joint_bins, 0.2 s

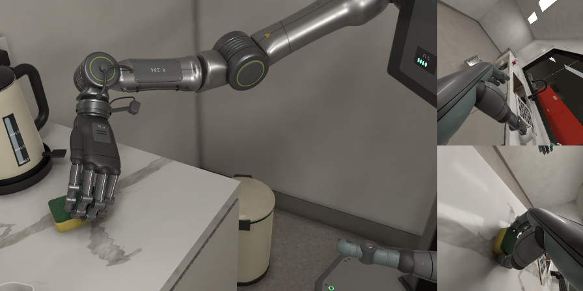R joints 67 7 39 -127 77 81, 875 -28 934, 47 14 -87, -22 98 3, 60, tips 18 16 148, 25 94 149, 5 94 149, -15 93 145, -33 95 130. L joints 6 49 138 -6 -66 145, 609 443 1125, 93 -36 0, -36 -93 6, 114, tips 18 13 147, 25 -124 148, 5 -124 149, -15 -125 145, -33 -123 122. Torso joints 705. Camera 847 701 1539, -25 -78 -57, -95 31 0

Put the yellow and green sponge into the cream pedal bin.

128 128 128 128 128 128 104 128 131 128 128 128 128 128 128 128 128 127 128 128 127 128 128 128 128 128 128 128 255 128 128 128 128 128 128 128 128 128 128 128 128 128 128 128 128
